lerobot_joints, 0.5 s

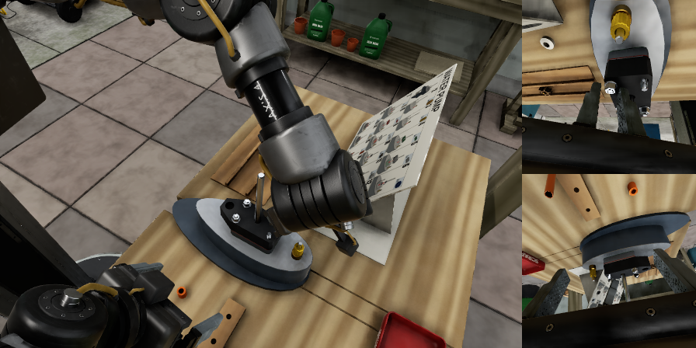R joints 60 22 -59 117 -81 -24 95, 466 -8 992, 17 56 -81, -96 29 0, 110. L joints 98 -6 -147 58 -72 49 -72, 551 200 947, -38 27 -88, -58 -81 0, 22. Torso joints 800. Base. Camera 602 -128 1468, -18 61 -77, 94 34 5
{"right_j1.pos": 60.3, "right_j2.pos": 21.8, "right_j3.pos": -59.0, "right_j4.pos": 116.6, "right_j5.pos": -81.3, "right_j6.pos": -24.1, "right_j7.pos": 94.9, "right_grip.pos": 100, "left_j1.pos": 98.4, "left_j2.pos": -5.6, "left_j3.pos": -147.1, "left_j4.pos": 57.9, "left_j5.pos": -72.3, "left_j6.pos": 48.6, "left_j7.pos": -72.3, "left_grip.pos": 20, "t1.pos": 800.1, "forward.pos": 0.0, "left.pos": 0.0, "turn_left.pos": 0.0}

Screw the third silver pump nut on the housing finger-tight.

{"right_j1.pos": 60.3, "right_j2.pos": 21.7, "right_j3.pos": -59.0, "right_j4.pos": 116.6, "right_j5.pos": -81.3, "right_j6.pos": -24.1, "right_j7.pos": 95.0, "right_grip.pos": 100, "left_j1.pos": 95.8, "left_j2.pos": -1.9, "left_j3.pos": -143.3, "left_j4.pos": 50.9, "left_j5.pos": -76.3, "left_j6.pos": 54.6, "left_j7.pos": -59.5, "left_grip.pos": 20, "t1.pos": 800.0, "forward.pos": 0.0, "left.pos": 0.0, "turn_left.pos": 0.0}
